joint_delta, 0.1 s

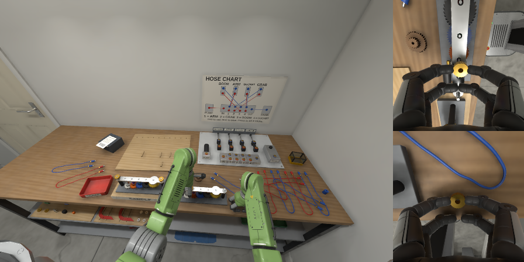R joints 3 -30 65 64 138 122 -133, 431 -218 -1, 0 0 -100, -4 -100 0, 20, tips 18 -19 129, 18 17 129, -18 12 127, -18 -12 127. L joints -19 -4 49 69 118 150 134, 487 62 79, 0 0 -100, -100 4 0, 19, tips 18 21 130, 18 -15 130, -18 -7 127, -18 7 127. Torso joints 777. Base. Camera 119 2 775, 77 3 -63, 3 -100 0

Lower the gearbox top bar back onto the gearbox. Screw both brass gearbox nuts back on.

R500500500500500500500485t500505498i500492497m500497499r500503499 L500500500500500500500485t500493498i500509496m500503499r500497499 B500500500
